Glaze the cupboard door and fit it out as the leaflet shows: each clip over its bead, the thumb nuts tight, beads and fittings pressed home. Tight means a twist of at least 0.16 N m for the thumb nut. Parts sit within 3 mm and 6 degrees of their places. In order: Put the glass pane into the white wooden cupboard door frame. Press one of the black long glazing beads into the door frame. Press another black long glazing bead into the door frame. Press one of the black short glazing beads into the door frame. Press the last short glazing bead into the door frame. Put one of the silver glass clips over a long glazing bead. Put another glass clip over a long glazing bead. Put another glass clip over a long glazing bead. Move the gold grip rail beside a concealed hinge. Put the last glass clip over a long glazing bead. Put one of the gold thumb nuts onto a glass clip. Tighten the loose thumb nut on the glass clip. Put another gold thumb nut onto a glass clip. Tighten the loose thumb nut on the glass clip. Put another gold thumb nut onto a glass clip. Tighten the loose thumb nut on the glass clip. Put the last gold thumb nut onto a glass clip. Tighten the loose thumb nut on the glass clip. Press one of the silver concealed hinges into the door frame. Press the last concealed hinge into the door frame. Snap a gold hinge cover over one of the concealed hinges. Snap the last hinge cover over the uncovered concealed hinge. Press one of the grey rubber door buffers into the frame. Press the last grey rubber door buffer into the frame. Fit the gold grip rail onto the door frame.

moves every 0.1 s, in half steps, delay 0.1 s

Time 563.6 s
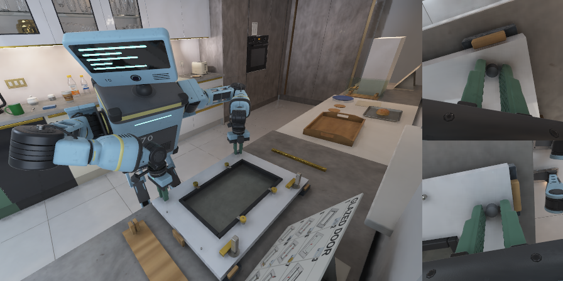C527 R444641398500600500430500571027e389552356 L531641477499600500598501521025e539574553

R500500498
hold
hold
hold
R500480500 L500478500
R498460500 L504454498502498500505
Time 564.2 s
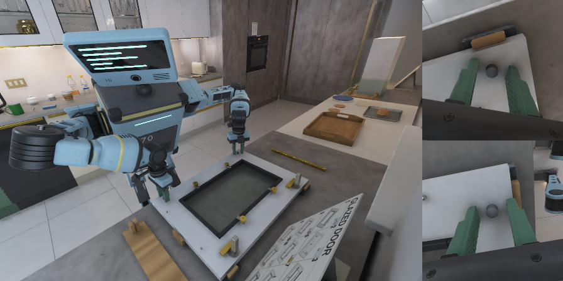C527 R444641398500600500430500571034e389552356 L531641477500600500598500521034e539574553

R494444494 L528444494500494500500
R485436487e460462503 L557448490500490500497
R474438474e440464500 L577460489500486500500
R461448463e426476497 L586478490500484500500
R451460453e413490494 L592488492500482500500
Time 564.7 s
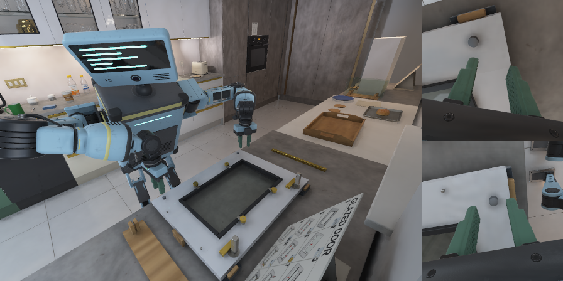C527 R441627395500600500430500571034e380544356 L541629476499600500596500528036e539573553

R446470448e412498496 L596494491500482498500
R446482446e414506500 L593496489500482498500
R446486446e414512502 L595496489502482498500
R444486446e416516506 L591496490502482498500
R444484442500500500500 L591492490500482498500
